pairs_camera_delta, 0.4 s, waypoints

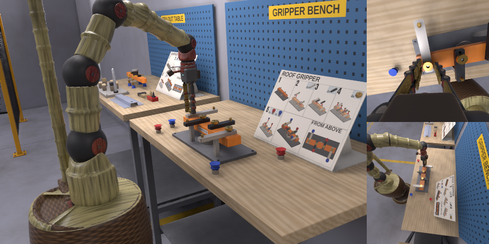R 36 -61 1565, 9 95 29, 28 25 -93, 36. Base. Camera 521, -8 -95 -29

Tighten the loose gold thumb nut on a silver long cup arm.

position x=+1 y=+0 z=-1 rotation rx=-4.6 ry=-50.8 rz=-15.3 | base forward=+0 left=+0 turn_left=+0.0
